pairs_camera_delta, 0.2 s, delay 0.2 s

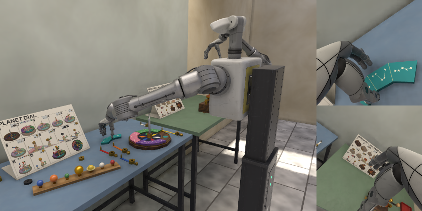R 421 -371 1715, 1 97 26, -79 -15 60, 104, tips 9 -10 133, 25 112 135, 7 113 135, -11 113 131. L -336 198 1491, 5 95 30, 81 13 -57, 64, tips 12 -11 134, 25 -91 135, 7 -91 135, -11 -44 71. Base. Camera 611, -1 -97 -26

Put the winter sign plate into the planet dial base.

R: position x=+0 y=+0 z=+0 rotation rx=+0.1 ry=+0.0 rz=+0.0 | L: position x=-1 y=+23 z=+6 rotation rx=+0.3 ry=-0.1 rz=+0.4 grip=-6 thumb thumb_x=+1 thumb_y=-4 thumb_z=-1 index index_x=+0 index_y=+5 index_z=+0 middle middle_x=+0 middle_y=+5 middle_z=+0 ring ring_x=+0 ring_y=+0 ring_z=-1 | base forward=+0 left=+0 turn_left=+0.0
